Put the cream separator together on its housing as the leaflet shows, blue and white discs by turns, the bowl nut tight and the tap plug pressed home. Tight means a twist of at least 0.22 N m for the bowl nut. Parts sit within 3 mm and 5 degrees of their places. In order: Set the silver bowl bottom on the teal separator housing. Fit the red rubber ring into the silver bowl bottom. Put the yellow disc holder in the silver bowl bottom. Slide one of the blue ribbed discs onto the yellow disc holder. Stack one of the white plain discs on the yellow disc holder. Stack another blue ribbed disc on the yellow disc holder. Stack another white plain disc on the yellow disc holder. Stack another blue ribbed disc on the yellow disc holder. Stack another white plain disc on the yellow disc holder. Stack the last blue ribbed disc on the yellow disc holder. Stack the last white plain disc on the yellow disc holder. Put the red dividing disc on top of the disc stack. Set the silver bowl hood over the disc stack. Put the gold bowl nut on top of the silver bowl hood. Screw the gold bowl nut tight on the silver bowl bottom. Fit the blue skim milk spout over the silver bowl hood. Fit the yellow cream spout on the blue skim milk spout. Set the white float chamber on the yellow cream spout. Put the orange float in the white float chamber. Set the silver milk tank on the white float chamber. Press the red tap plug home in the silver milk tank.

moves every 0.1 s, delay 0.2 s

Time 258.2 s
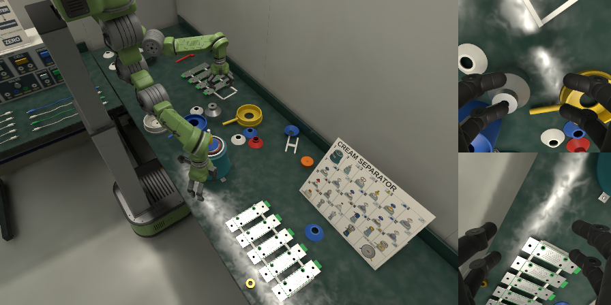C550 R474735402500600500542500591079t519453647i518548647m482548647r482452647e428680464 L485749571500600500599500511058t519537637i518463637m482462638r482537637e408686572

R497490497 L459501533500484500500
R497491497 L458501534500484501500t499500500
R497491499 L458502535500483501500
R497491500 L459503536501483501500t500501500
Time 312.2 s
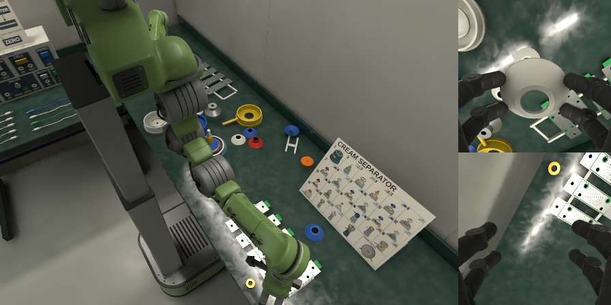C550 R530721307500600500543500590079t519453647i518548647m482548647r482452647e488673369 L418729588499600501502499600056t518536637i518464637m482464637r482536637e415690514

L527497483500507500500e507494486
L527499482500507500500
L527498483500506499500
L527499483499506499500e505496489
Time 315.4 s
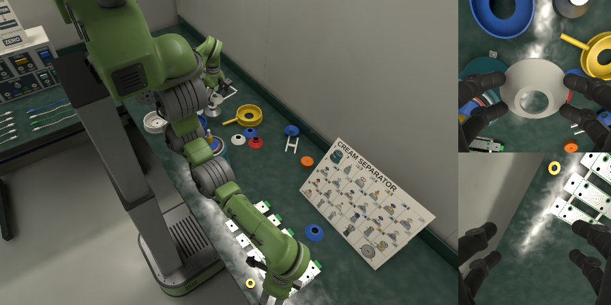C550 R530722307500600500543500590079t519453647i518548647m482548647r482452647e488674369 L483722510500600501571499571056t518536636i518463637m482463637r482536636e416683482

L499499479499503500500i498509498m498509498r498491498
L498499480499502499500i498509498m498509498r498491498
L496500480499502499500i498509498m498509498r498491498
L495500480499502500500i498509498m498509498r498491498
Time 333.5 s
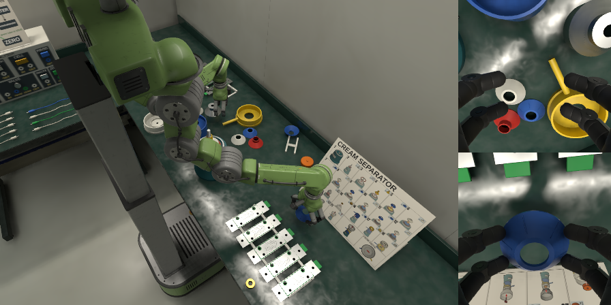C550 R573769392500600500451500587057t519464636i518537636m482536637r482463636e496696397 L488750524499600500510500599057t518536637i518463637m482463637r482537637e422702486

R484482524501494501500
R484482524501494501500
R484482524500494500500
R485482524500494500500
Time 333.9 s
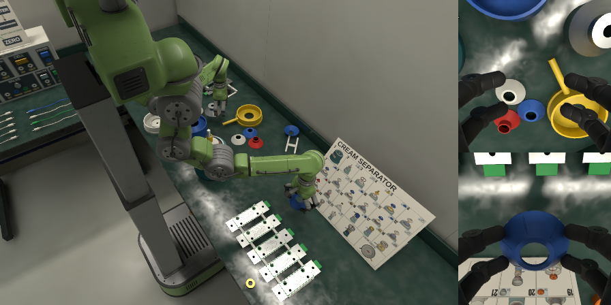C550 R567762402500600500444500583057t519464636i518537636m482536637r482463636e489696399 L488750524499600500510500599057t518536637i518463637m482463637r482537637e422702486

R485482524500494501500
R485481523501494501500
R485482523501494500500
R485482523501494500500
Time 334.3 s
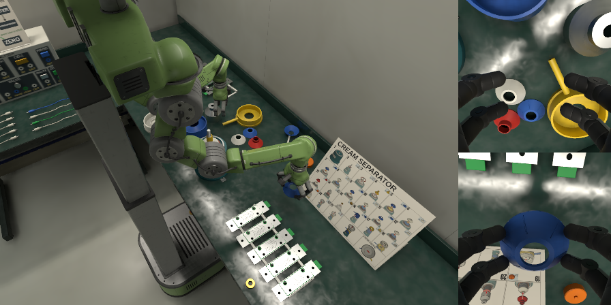C550 R560754412500600500437500578057t519464636i518537636m482536637r482463636e484694401 L488750524499600500510500599057t518536637i518463637m482463637r482537637e422702486

R485482523500494501500e494491502
R485482523500494501500
R486482522500495500500
R485483523501495501500
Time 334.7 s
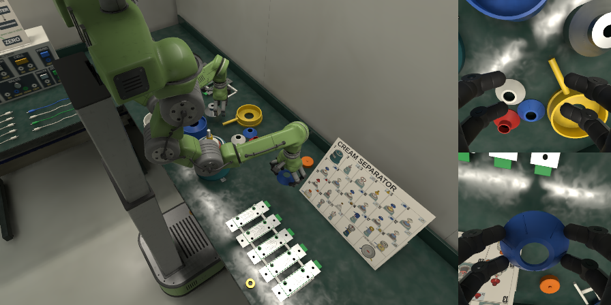C550 R554747421500600500430500572057t519464636i518537636m482536637r482463636e480692402 L488750524499600500510500599057t518536637i518463637m482463637r482537637e422702486

R484482523501494501500
R483482523500494500500
R481483522500494500500
R479485521500494501500
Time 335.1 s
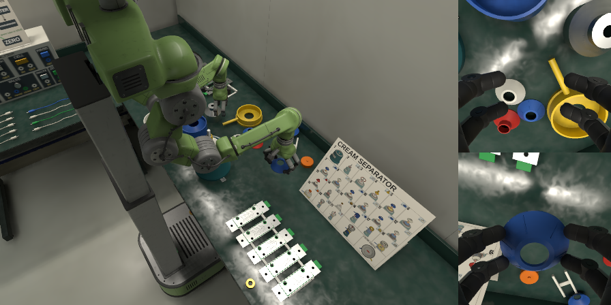C550 R548740431500600500425500566056t519464636i518537636m482536637r482463636e478689403 L488750524499600500510500599057t518536637i518463637m482463637r482537637e422701486

R477486520501494501500
R477487518501494500500
R475488515500494500500
R474490513500494501500
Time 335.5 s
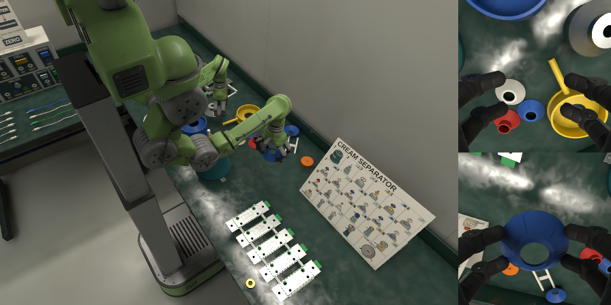C550 R540733440500600500420500559056t519464636i518537636m482536637r482463636e475687403 L488750524499600500510500599057t518536637i518463637m482463637r482537637e422701486

R473491512500494501500
R472492512500495501500
R470493511500495500500
R470494511501495500500
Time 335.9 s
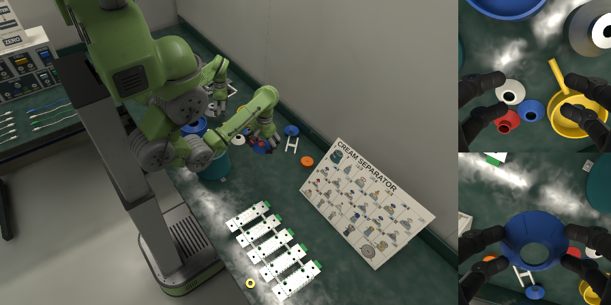C550 R530729446500600500415500552056t519464636i518537636m482536637r482463636e470685401 L488750524499600500510500599057t518536637i518463637m482463637r482537637e422701486

R470495510501495501500
R471495510500495501500e493494491
R471494510500494501500 Le500503500
R471494509500494501500
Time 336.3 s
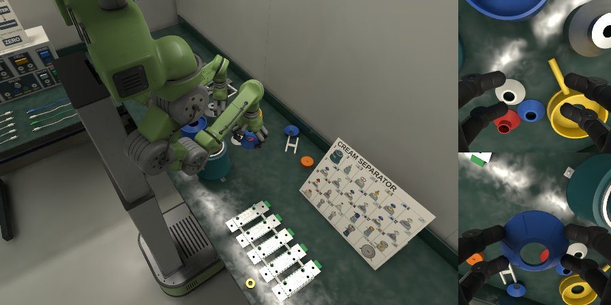C550 R518726451500600500411500546056t519464636i518537636m482536637r482463636e466685397 L488750524499600500510500599057t518536637i518463637m482463637r482537637e422701486

R471494509500495501500
R471494510500495500500
R471494511501495500500
R471494510501495501500
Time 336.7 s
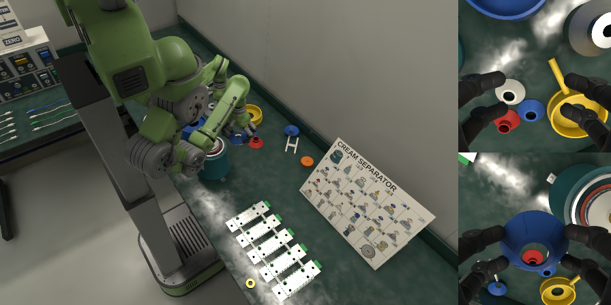C550 R506724455500600500408500539056t519464636i518537636m482536637r482463636e465683393 L488750524499600500510500599057t518536637i518463637m482463637r482537637e423702486

R471493509500495501500
R472494508500495501500
R474496507500495501500
R477497506
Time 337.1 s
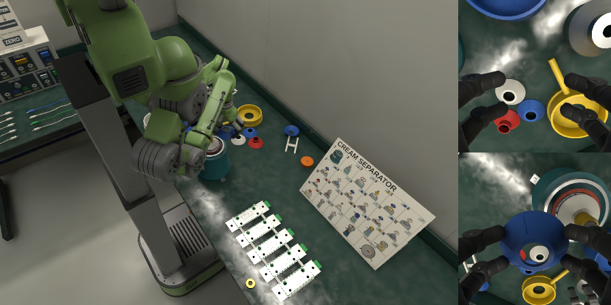C550 R494722459500600500405500532056t519464636i518537636m482536637r482463636e465682391 L488750524499600500510500599057t518536637i518463637m482463637r482537637e423702486

R480498506
R482499506
R483500506500499500500
R484500505
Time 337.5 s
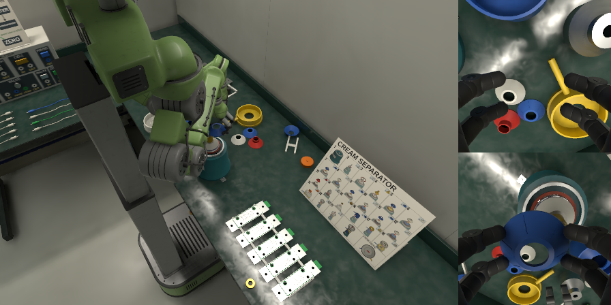C550 R484720462500600500404500528056t519464636i518537636m482536637r482463636e466682391 L488750524499600500510500599057t518536637i518463637m482463637r482537637e423702486

R487499504
R490500503
R494503502
R497506500
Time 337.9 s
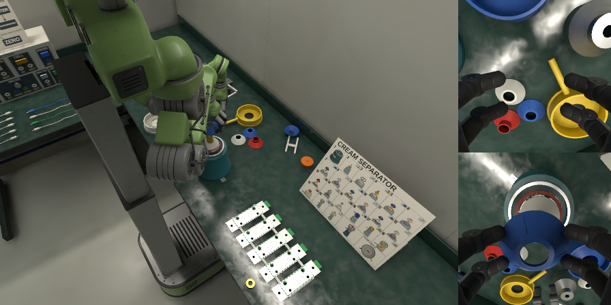C550 R478720464500600500404500527056t519464636i518537636m482536637r482463636e467683392 L488750524499600500510500599057t518536637i518463637m482463637r482537637e423702486

R500509499
R500511499
R500513500
R500514500501500500500
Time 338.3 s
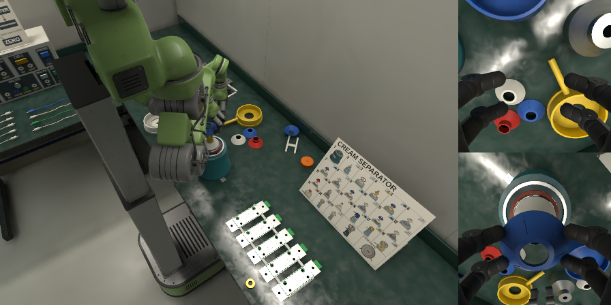C550 R477723465500600500404500527056t519464636i518537636m482536637r482463636e467684393 L488750524499600500510500599057t518536637i518463637m482463637r482537637e423702486

R499515499
R499516498
R498515499
R499514500
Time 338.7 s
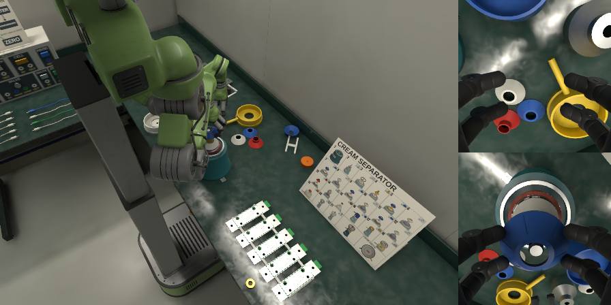C550 R477729465500600500404499527056t519464636i518537636m482536637r482463636e467689392 L488750524499600500510500599057t518536637i518463637m482463637r482537637e423702486

R499508500
R499503499
hold
hold
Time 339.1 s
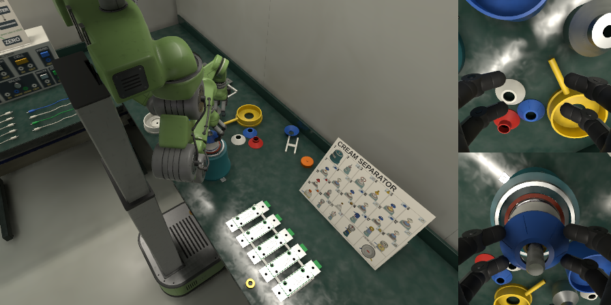C550 R477734465500600500404499527056t519464636i518537636m482536637r482463636e467692391 L488750524499600500510500599057t518536637i518463637m482463637r482537637e423702486

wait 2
R500500499
R500500498
hold
R499500499
hold
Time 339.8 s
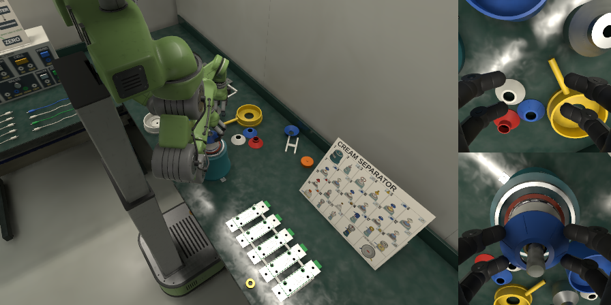C550 R477734465500600501404499527056t519464636i518537636m482536637r482463636e467692391 L488750524499600500510500599057t518536637i518463637m482463637r482537637e423702486

hold
R499502499
R498505499
R499507499
R500507499
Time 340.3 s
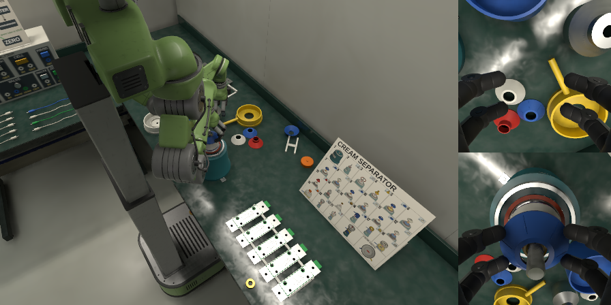C550 R477735465500600501404499527056t519464636i518537636m482536637r482463636e467692391 L488750524499600500510500599057t518536637i518463637m482463637r482537637e423702486

R500509499
R500509499
R500509499
R500509500
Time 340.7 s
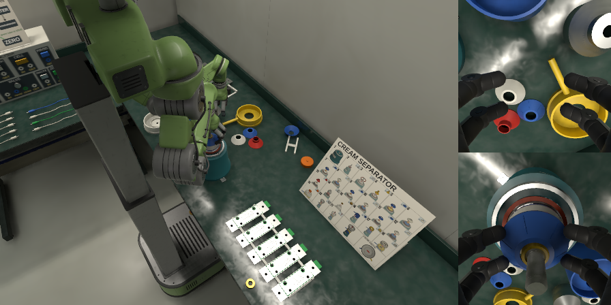C550 R477739465500600500404499527056t519464636i518537636m482536637r482463636e467694390 L488750524499600500510500599057t518536637i518463637m482463637r482537637e423702486

R500510499
R499509499
R499505500
hold
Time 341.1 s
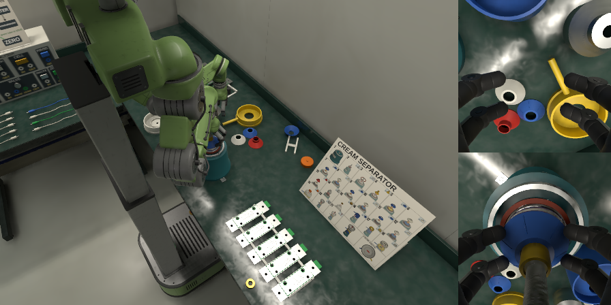C550 R477743465500600500404499527056t519464636i518537637m482536637r482463636e467696390 L488750524499600500510500599057t518536637i518463637m482463637r482537637e423702486

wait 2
Rt500502500i500495499m500496499r500505499
Rt500501500i500499500m500499500r500501500
Rt500499501i500501501m500501501r500499501
Rt500498502i500502503m500502503r500498503
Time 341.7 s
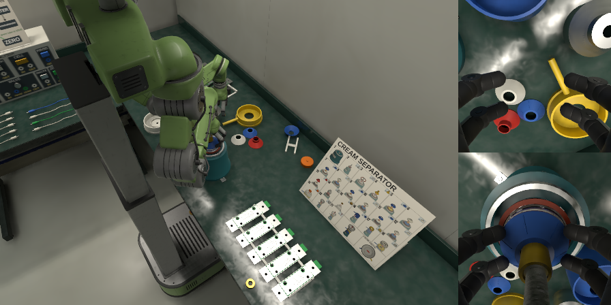C550 R477744465500600501404499527056t519464637i518537637m482536637r482463636e467696390 L488750524499600500510500599057t518536637i518463637m482463637r482537637e423702486

Rt500498503i500503504m500503504r500497504
hold
Rm500501501
hold
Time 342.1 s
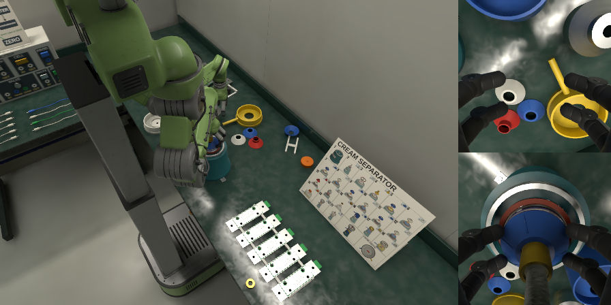C550 R477744465500600501404499527062t519462639i518540640m482539640r482461640e467696390 L488750524499600500510500599057t518536637i518463637m482463637r482537637e423702486

R499498499t500499501
R500495499
R500493499
R499492499t500499500
R499493499
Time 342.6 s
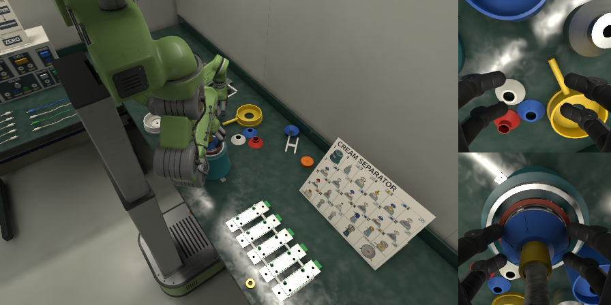C550 R477743465500600501404499527063t519461641i518540641m482539641r482460641e467696390 L488750524499600500510500599057t518536637i518463637m482463637r482537637e423702486

R499496499
hold
hold
R499491500 L502503497500497500500
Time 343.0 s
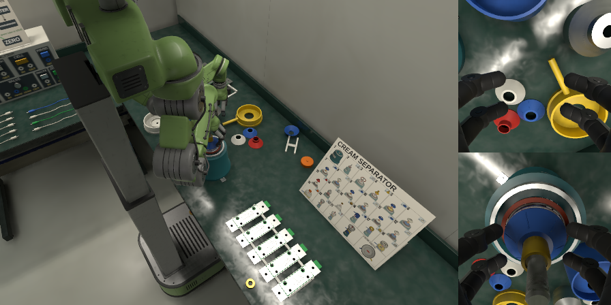C550 R477740465500600501404499527064t519460641i518540641m482539641r482460641e467695390 L488750524499600500510500599057t518536637i518463637m482463637r482537637e423702486

R499483500 L506506494500494500500
R499477499 L509507492501492500500
R499474499 L510507491501491499500
R500473499 L509508490500490499500
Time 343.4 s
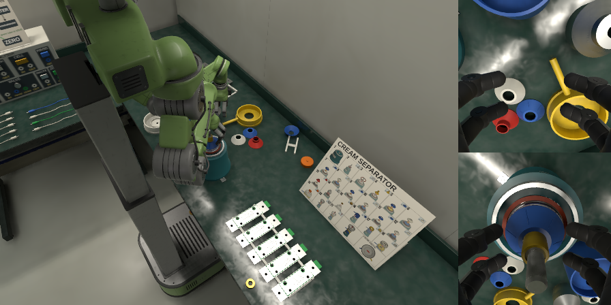C550 R477737465500600501404499527064t519460641i518540641m482539641r482460641e467694390 L489751523499600500506500600057t518536637i518463637m482463637r482537637e423702486

R500473499 L509508491500490499500
R505476498499501500500 L509507491500491499500
R512480496499502500500 L509508491500491500500
R522488494500503500500 L510508490500490500500
